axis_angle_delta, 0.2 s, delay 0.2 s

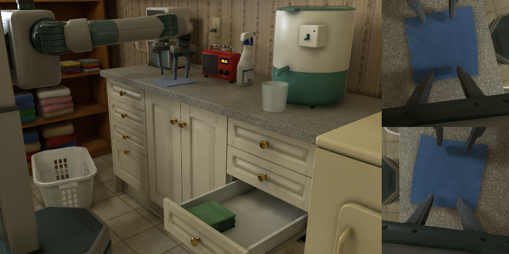R 764 -81 474, 3 21 -98, 99 -12 0, 60. L 783 64 475, -3 -21 -98, -99 12 0, 60. Camera -418 -1630 853, 59 74 -32, 78 -63 -1

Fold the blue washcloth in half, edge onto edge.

right position: 0.0 0.0 -2.4; rotation: -0.21 0.15 -0.97 0.3
left position: -0.1 0.0 -2.4; rotation: -0.01 -0.30 -0.95 0.1
